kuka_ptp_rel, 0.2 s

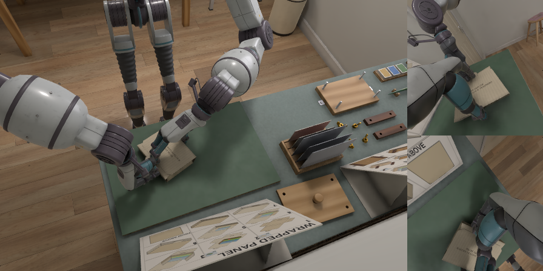R joints 103 42 -116 99 92 -55 125, 645 -98 46, -23 71 -67, 24 -62 -74, 0, tips 30 55 100, 25 64 155, 9 55 93. L joints 37 28 -38 112 55 -63 -23, 576 -32 50, 8 -19 -98, -37 90 -21, 103, tips 22 4 154, 29 -120 155, 6 -119 154. Torso joints 526. Base. Camera 1029 -133 940, -46 22 -86, 30 95 8

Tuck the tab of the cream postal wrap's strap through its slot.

R: PTP_REL {A1 0.03, A2 0.00, A3 0.03, A4 0.06, A5 0.00, A6 -0.05, A7 0.06}
R: SET_index({index_x 0.0, index_y -1.3, index_z -0.1})
L: PTP_REL {A1 -0.61, A2 0.00, A3 0.37, A4 0.27, A5 -0.46, A6 0.90, A7 0.23}
L: GRIP(108.0)
L: SET_thumb({thumb_x -0.8, thumb_y 3.2, thumb_z -1.1})
L: SET_index({index_x 0.1, index_y -2.4, index_z -0.7})
L: SET_middle({middle_x 0.3, middle_y -2.4, middle_z -0.1})
